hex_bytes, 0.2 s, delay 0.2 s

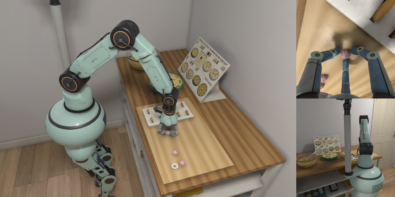R 106 894 798, 1 100 0, 94 -1 33, 32, tips 0 -24 147, 21 12 147, -21 12 146. Base. Camera 921, 0 63 77, 100 0 0

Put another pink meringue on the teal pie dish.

7FD800805800800800F3580080B7F07E47F17E981D7F07EC800800800
